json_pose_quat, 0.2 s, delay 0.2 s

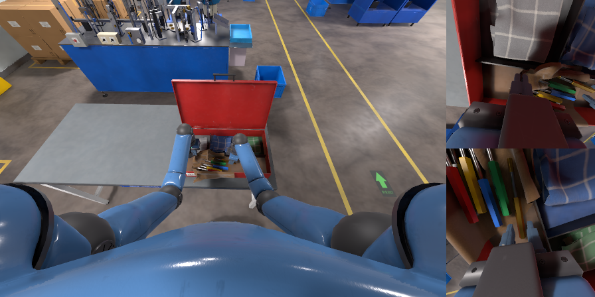R 531 -53 841, 3 14 -99, 97 -23 0, 28. L 566 174 877, 4 -5 -100, -3 -100 5, 4. Base. Head 0 58. Camera 100 0 1671, 53 0 -85, 0 -100 0
{"right": {"position": [0.531, -0.053, 0.841], "rotation": [0.045, -0.781, -0.620, -0.055], "gripper": 0.028}, "left": {"position": [0.566, 0.174, 0.877], "rotation": [0.025, 0.999, -0.012, 0.022], "gripper": 0.004}, "base": [0.000, 0.000, 0.000], "head": [-0.001, 1.013]}

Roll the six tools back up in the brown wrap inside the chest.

{"right": {"position": [0.532, -0.053, 0.826], "rotation": [0.042, -0.782, -0.619, -0.053], "gripper": 0.038}, "left": {"position": [0.566, 0.174, 0.878], "gripper": 0.002}, "base": [0.000, 0.000, 0.001]}
